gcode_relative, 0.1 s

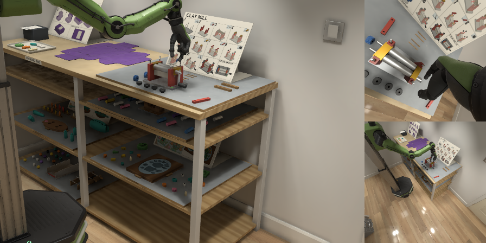R 596 -344 158, -47 -29 -83, 87 3 -50, 21, tips 15 22 124, 15 72 125, 6 43 73, -10 40 66. Base. Camera -656 -1830 652, 61 70 -38, 76 -65 3

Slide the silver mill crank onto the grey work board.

G91 G1 X1.0 Y-3.1 Z-9.9 A0.0 B0.0 C-0.3 S20.9
